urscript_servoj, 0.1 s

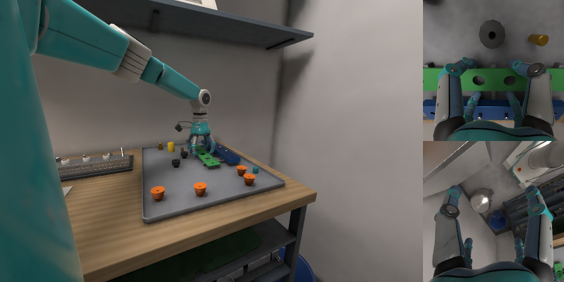R joints 85 54 -69 104 -83 92 158, 448 -181 1046, 0 0 -100, 0 100 0, 126, tips 0 -73 123, 72 0 123, 0 72 123, -72 0 123. L joints 75 70 -101 51 117 -67 -72, 512 587 903, 1 -1 -100, -47 88 -1, 73, tips 0 43 123, 43 0 123, 0 -43 123, -43 0 123. Torso joints 476. Base. Head 50 15. Camera 137 72 1119, 62 74 -26, 77 -64 0
servoj([1.4904, 0.9363, -1.2060, 1.8078, -1.4549, 1.6112, 2.7540]) # right
rq_move(0) # right
set_thumb([0.000, -0.073, 0.123]) # right
set_index([0.072, 0.000, 0.123]) # right
set_middle([0.000, 0.072, 0.123]) # right
set_ring([-0.072, 0.000, 0.123]) # right
servoj([1.3056, 1.2173, -1.7568, 0.8821, 2.0364, -1.1745, -1.2610]) # left
rq_move(108) # left
set_thumb([0.000, 0.043, 0.123]) # left
set_index([0.043, 0.000, 0.123]) # left
set_middle([0.000, -0.043, 0.123]) # left
set_ring([-0.043, 0.000, 0.123]) # left
set_torso([0.476])
set_base([0.000, 0.000, 0.0000])
set_head([0.8715, 0.2620])

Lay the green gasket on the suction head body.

servoj([1.3066, 1.2177, -1.7560, 0.8794, 2.0366, -1.1774, -1.2632]) # left
rq_move(147) # left
set_thumb([0.000, 0.036, 0.122]) # left
set_index([0.034, 0.000, 0.122]) # left
set_middle([0.000, -0.035, 0.122]) # left
set_ring([-0.035, 0.000, 0.122]) # left
set_base([0.000, 0.000, -0.0004])
